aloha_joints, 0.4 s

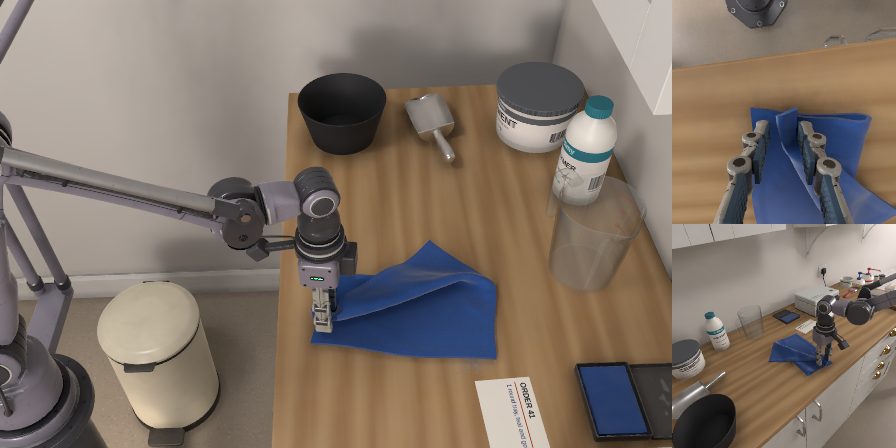R joints -16 18 125 0 90 24, 414 116 936, 0 -1 -100, 15 99 -1, 29. Camera 449 -498 1761, -1 69 -72, 100 -2 -4
[-0.276, 0.308, 2.179, -0.005, 1.573, 0.425, 0.28]

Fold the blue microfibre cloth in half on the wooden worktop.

[-0.247, 0.248, 2.059, -0.005, 1.572, 0.324, 0.28]
